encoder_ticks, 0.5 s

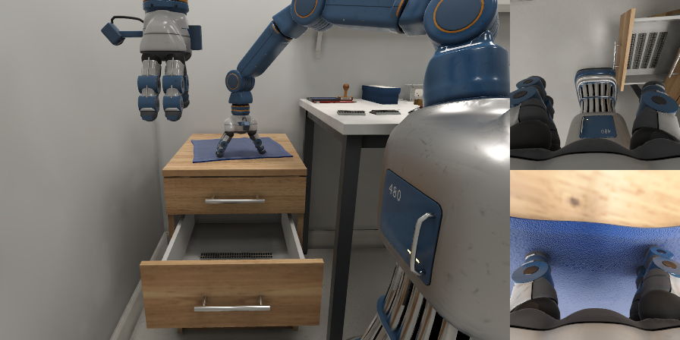R joints 39 59 -10 60 -8 47 -49, 455 -568 311, 0 0 -100, 98 18 0, 115, tips 0 -72 116, 15 71 117, -16 71 117. L joints -29 52 -14 75 -9 61 115, 543 -5 520, 0 0 -100, 0 -100 0, 115, tips 0 72 116, 15 -71 117, -15 -71 117. Torso joints 26. Camera 436 484 563, -2 -96 -29, -100 3 0
2497,2723,1939,2730,1954,2588,1488,115,0,-72,116,15,71,117,-16,71,117,1715,2644,1894,2903,1943,2739,3360,115,0,72,116,15,-71,117,-15,-71,117,26

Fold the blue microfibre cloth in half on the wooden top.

2388,2670,1891,2919,1958,2477,1650,115,0,-72,116,15,70,117,-15,70,117,1715,2644,1894,2902,1943,2739,3359,115,0,72,116,15,-71,117,-15,-71,117,26
